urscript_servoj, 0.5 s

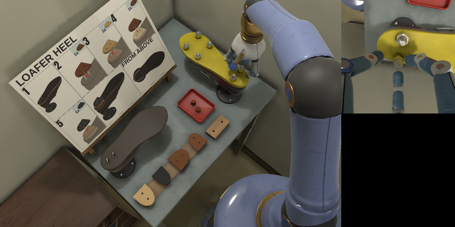R joints 25 24 -15 100 8 57 -22, 427 -273 168, 0 1 -100, 93 -36 0, 34, tips 0 -34 146, 18 10 146, -17 10 146. Torso joints 512. Base. Camera 206 227 1008, 30 -26 -92, -74 -68 -5
servoj([0.4305, 0.4215, -0.2699, 1.7432, 0.1388, 0.9960, -0.3827])
rq_move(195)
set_thumb([0.000, -0.034, 0.146])
set_index([0.018, 0.010, 0.146])
set_middle([-0.017, 0.010, 0.146])
set_torso([0.512])
set_base([0.000, 0.000, 0.0000])

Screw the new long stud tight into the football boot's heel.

servoj([0.4328, 0.4365, -0.2667, 1.7564, 0.1440, 0.9682, -0.3867])
rq_move(226)
set_thumb([0.000, -0.021, 0.145])
set_index([0.013, 0.008, 0.145])
set_middle([-0.013, 0.008, 0.145])
set_base([0.000, 0.000, -0.0002])
